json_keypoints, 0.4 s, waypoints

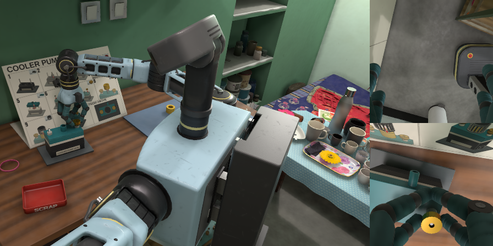R 584 -201 114, 0 -1 -100, -20 -98 1, 0, tips 18 -5 130, 19 6 130, -19 18 130, -19 -17 130. L 337 472 220, 0 0 -100, 0 -100 0, 112, tips 19 66 131, 19 -66 131, -19 -66 131, -19 66 131. Base. Camera -160 576 811, 32 -78 -55, -89 -44 11
{"right": {"points": [584.4, -200.5, 234.3, 586.3, -191.5, 114.2, 582.3, -211.1, 114.3], "thumb": [18.3, -5.5, 129.8], "index": [18.6, 5.6, 129.9], "middle": [-18.6, 17.7, 130.3], "ring": [-18.6, -17.5, 130.5]}, "left": {"points": [337.6, 472.4, 340.5, 337.4, 406.2, 220.6, 337.5, 537.9, 220.3], "thumb": [18.6, 66.1, 131.0], "index": [18.6, -66.1, 131.0], "middle": [-18.6, -66.1, 131.0], "ring": [-18.6, 66.1, 131.0]}, "base": [0.0, 0.0, 0.000]}

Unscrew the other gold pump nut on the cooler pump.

{"right": {"points": [584.2, -201.0, 234.8, 587.6, -185.3, 114.7, 580.8, -218.1, 114.9], "thumb": [18.3, -20.1, 130.3], "index": [18.6, 18.7, 130.4], "middle": [-18.6, 21.2, 129.8], "ring": [-18.6, -21.1, 130.0]}, "left": {"points": [337.5, 472.1, 340.7, 337.2, 405.9, 220.9, 337.3, 537.6, 220.5]}, "base": [0.1, 0.0, 0.000]}
